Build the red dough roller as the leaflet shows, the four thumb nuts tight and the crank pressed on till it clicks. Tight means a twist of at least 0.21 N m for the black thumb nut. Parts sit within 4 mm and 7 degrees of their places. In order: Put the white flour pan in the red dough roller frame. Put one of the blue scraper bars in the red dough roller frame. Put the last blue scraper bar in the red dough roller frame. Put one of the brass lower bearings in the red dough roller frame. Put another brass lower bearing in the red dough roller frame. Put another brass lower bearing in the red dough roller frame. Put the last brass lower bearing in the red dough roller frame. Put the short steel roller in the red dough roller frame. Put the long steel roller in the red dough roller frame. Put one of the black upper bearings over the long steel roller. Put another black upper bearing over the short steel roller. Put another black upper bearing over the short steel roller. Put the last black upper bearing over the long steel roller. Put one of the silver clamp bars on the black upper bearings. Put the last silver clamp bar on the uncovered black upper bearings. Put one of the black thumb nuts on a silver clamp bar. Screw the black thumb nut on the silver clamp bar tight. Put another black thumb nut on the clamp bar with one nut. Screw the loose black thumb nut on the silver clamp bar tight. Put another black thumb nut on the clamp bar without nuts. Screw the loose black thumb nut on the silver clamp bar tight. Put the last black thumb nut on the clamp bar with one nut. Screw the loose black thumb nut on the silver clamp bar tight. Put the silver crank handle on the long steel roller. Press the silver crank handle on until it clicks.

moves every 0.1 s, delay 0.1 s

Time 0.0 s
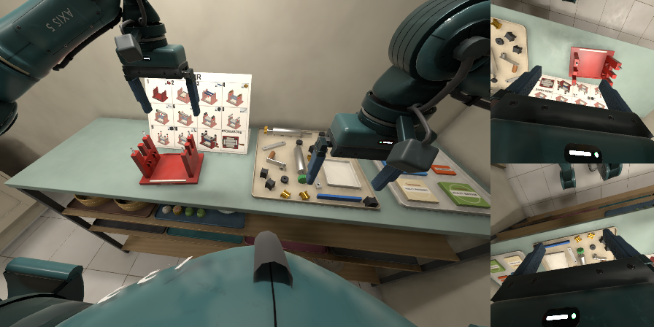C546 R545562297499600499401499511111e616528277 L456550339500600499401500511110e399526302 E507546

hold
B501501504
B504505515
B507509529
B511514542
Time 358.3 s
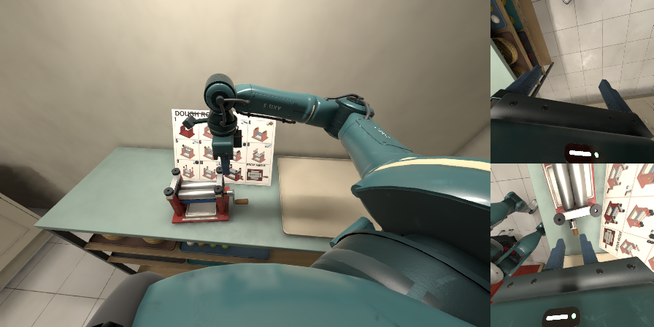C544 R487587335497600500494499600030e560547338 L378580225501600500452500412110e389540153 E469543

hold
hold
hold
hold
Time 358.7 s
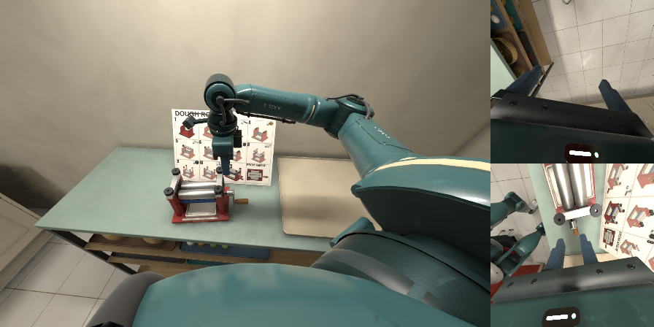C544 R487587335497600500494499600030e560547338 L378580225501600500452500412110e389540153 E469543

hold
hold
hold
hold
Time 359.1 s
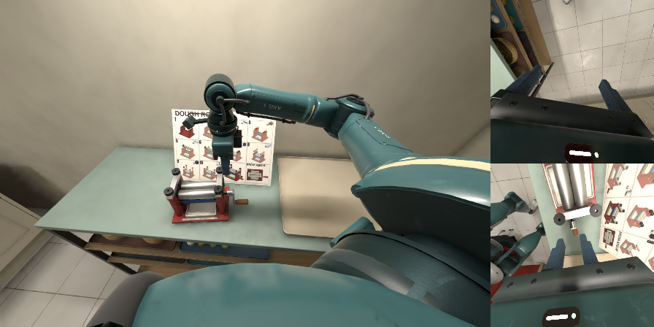C544 R487587335497600500494499600030e560547338 L378580225501600500452500412110e389540153 E469543

hold
hold
hold
hold
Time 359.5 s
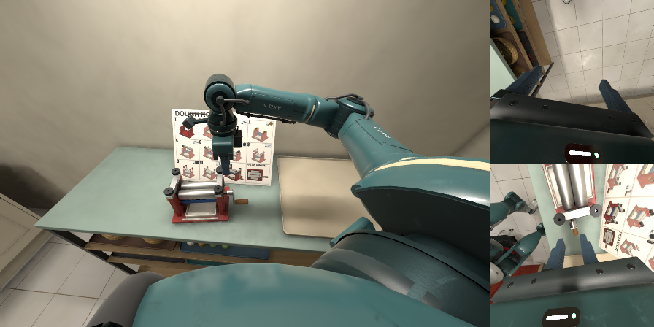C544 R487587335497600500494499600030e560547338 L378580225501600500452500412110e389540153 E469543

hold
hold
hold
hold
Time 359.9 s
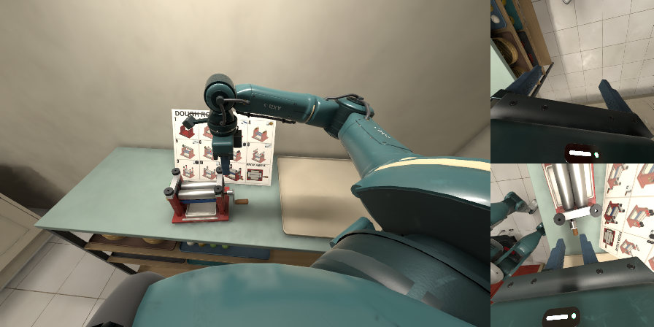C544 R487587335497600500494499600030e560547338 L378580225501600500452500412110e389540153 E469543

done
